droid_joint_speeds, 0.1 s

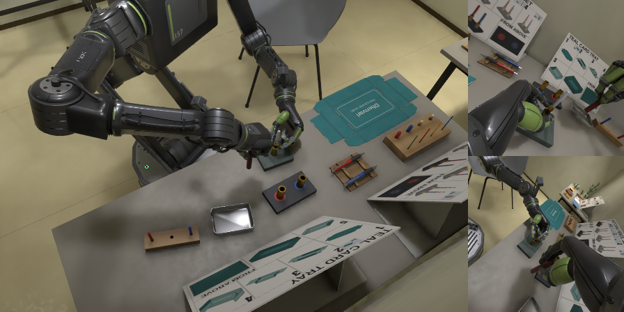R joints 118 57 -122 102 127 -48 -45, 469 -205 896, 3 -1 -100, 29 96 0, 4, tips 15 36 124, 23 55 125, 6 56 124, -10 43 56, -22 42 51. L joints 18 14 -35 103 44 -35 58, 483 -76 807, 1 -95 -31, -100 0 0, 6, tips 15 -31 124, 15 -62 125, 6 -43 74, -10 -40 66, -21 -39 59. Torso joints 309. Base. Camera 713 -633 1640, -31 45 -84, 80 60 3

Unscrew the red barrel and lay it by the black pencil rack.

[-0.28, 0.28, 0.20, 0.37, -1.03, 0.34, 1.25, 1.00, 0.000, 0.000, 0.000, 0.000, 0.000, 0.000, 0.000, 0.000, 0.000, 0.000, 0.000, 0.000, 0.000, 0.000, 0.000, -0.02, 0.02, -0.04, -0.08, 0.06, 0.11, -0.08, 0.93, 0.000, 0.000, 0.000, 0.000, 0.000, 0.000, 0.000, 0.000, 0.000, 0.000, 0.000, 0.000, 0.000, 0.000, 0.000, 0.035, 0.000, 0.000, 0.00]
